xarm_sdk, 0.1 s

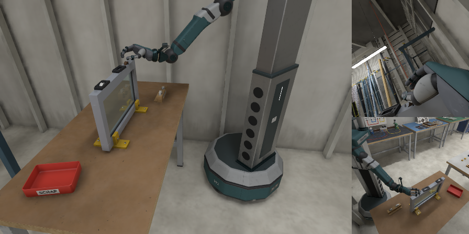R 275 700 1028, -24 96 -10, 88 26 38, 17, tips 15 31 124, 21 62 126, 4 63 125. Base. Camera -706 1158 1343, 68 -51 -53, -61 -79 -2
arm.set_servo_cartesian([275.1, 700.3, 1028.3, 105.2, -66.5, -179.8])
arm.set_gripper_position(149)
arm.move_thumb(14.8, 30.7, 124.1)
arm.move_index(21.2, 62.4, 125.5)
arm.move_middle(4.2, 62.8, 125.4)
base.move(0.0, 0.0, 0.0)

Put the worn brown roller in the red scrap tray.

arm.set_servo_cartesian([275.1, 700.3, 1028.3, 105.3, -66.5, -179.7])
arm.set_gripper_position(147)
arm.move_thumb(14.8, 30.5, 124.2)
arm.move_index(21.2, 62.5, 125.6)
arm.move_middle(4.2, 62.5, 124.8)
base.move(-1.6, 0.0, -0.2)
